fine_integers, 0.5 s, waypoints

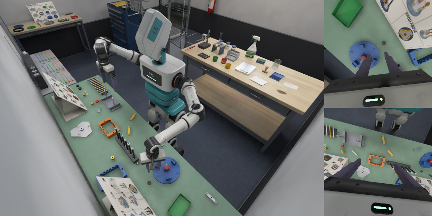R 427 -107 1236, 0 0 -100, 0 100 0, 128. L 545 436 978, 0 0 -100, 83 -55 0, 50. Base. Camera 826 785 1935, -50 -50 -71, -71 71 0
42684,-10657,123557,10,31406,7,12800,54501,43606,97752,27655,14875,-14,4964,0,0,0

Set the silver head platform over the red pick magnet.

42670,-10756,123558,4,31412,7,12800,54536,43568,97748,27659,14876,0,4964,1188,-166,-2701
